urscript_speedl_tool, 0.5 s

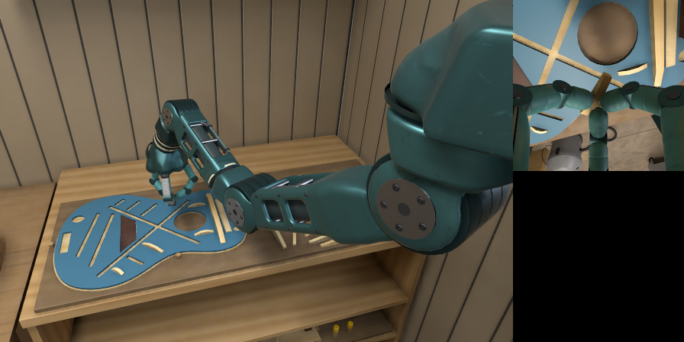R -198 550 766, 9 100 -4, 87 -10 -49, 8, tips 0 -15 136, 9 5 136, -10 6 135. Base. Camera 665, 0 52 85, 100 0 0

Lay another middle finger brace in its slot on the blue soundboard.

speedl(in_tool([0.000, 0.000, 0.000, 0.00, 0.00, 0.00]), a=5)
rq_move(255)
set_thumb([0.000, 0.000, 0.000])
set_index([0.000, 0.000, 0.000])
set_middle([0.000, 0.000, 0.000])
set_base([0.265, 0.000, -0.002])
